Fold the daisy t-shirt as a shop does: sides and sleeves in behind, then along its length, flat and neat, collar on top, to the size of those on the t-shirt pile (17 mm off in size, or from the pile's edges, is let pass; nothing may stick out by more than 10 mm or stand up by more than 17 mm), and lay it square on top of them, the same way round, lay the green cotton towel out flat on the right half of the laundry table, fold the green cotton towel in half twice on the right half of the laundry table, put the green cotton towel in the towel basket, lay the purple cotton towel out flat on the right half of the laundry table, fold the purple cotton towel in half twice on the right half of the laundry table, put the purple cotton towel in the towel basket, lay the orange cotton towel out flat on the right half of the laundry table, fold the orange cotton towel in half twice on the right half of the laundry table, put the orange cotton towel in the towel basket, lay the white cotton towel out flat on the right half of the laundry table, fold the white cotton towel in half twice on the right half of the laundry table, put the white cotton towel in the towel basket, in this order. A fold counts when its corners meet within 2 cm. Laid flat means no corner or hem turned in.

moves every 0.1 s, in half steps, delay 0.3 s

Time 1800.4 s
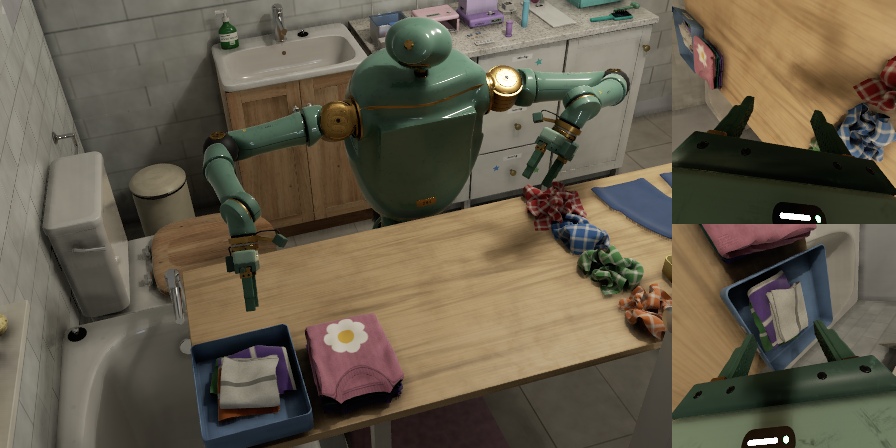C537 R433769530506578438508438422080e408729633 L608758617449579467569561538080e677733693

R537466537513492503500
R540470539513490503500
R543474542513492501500
R542478540513492501500
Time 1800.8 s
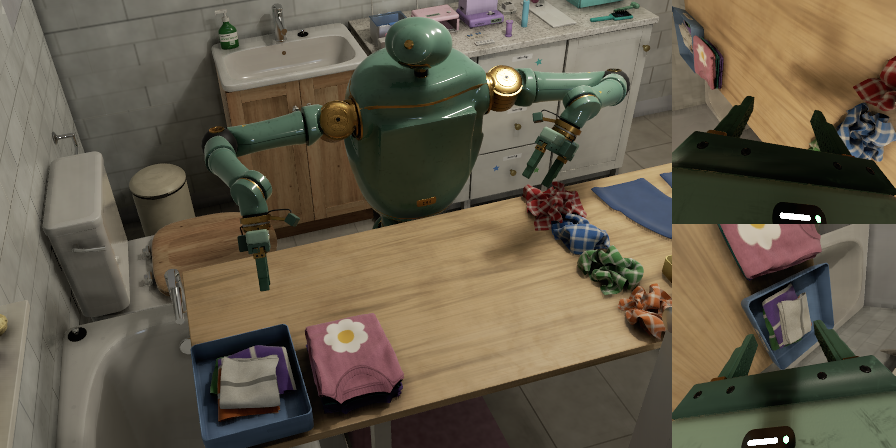C537 R440761538507583444512444418080e408726635 L608758617449579467569561538080e677733693

R542478538511492501500
R542482538511492501500
R542484540511494503500
R534488534509496502500
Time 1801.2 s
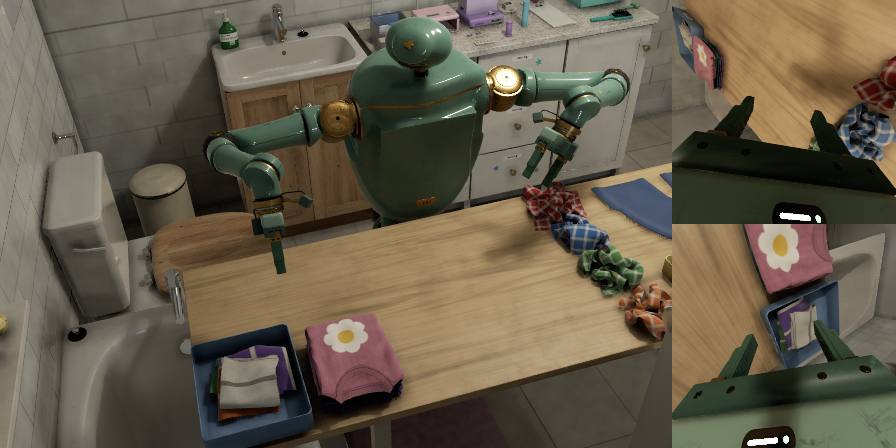C537 R449755546510587452518451415080e408728633 L608758617449579467569561538080e677733693

R525492524506496500500
R514496515
hold
hold
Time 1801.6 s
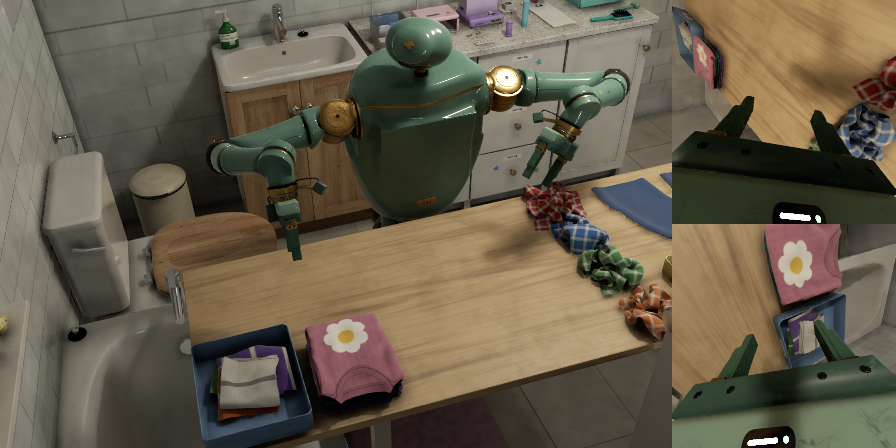C537 R457752554510590458522457412080e410731629 L608758617449579467569561538080e677733693

hold
hold
hold
hold
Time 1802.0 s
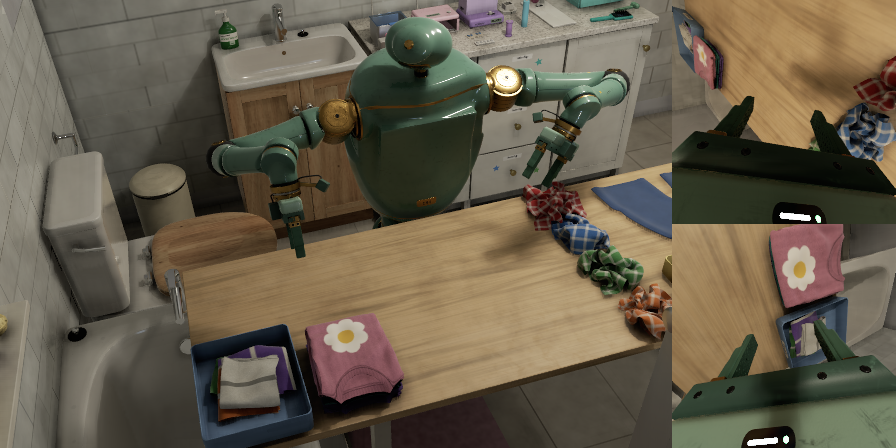C537 R458752555511591459522458412080e410732628 L608758617449579467569561538080e677733693

hold
hold
hold
hold
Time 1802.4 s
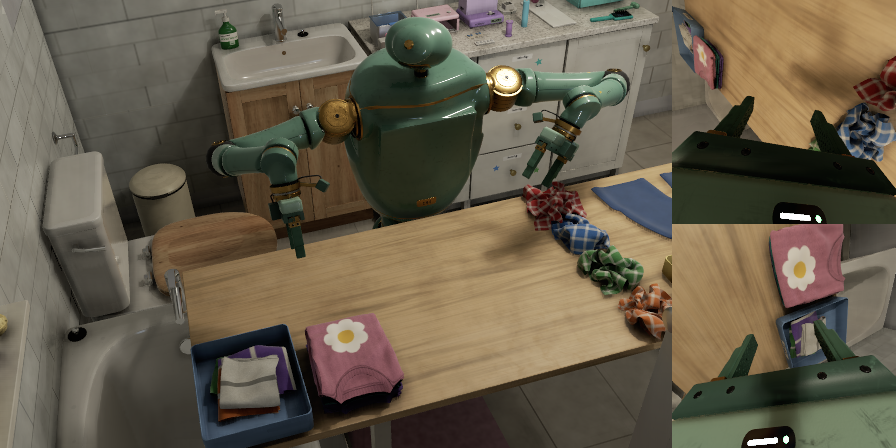C537 R458752555511591459522458412080e410732628 L608758617449579467569561538080e677733693

hold
hold
hold
hold
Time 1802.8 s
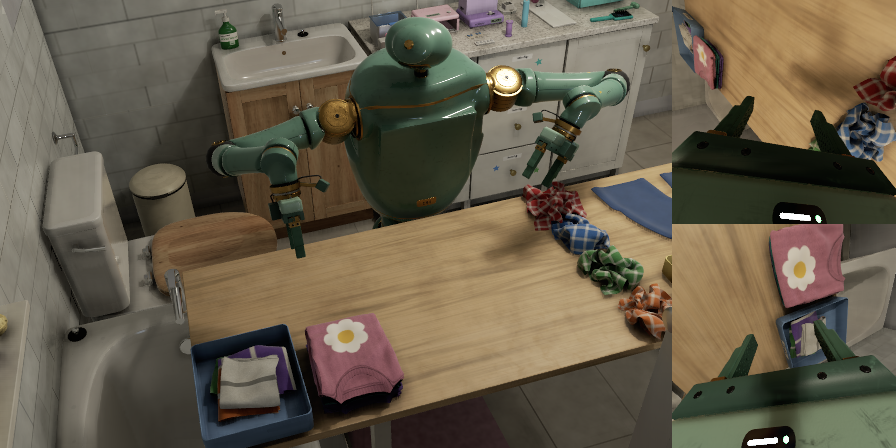C537 R458752555511591459522458412080e410732628 L608758617449579467569561538080e677733693

done
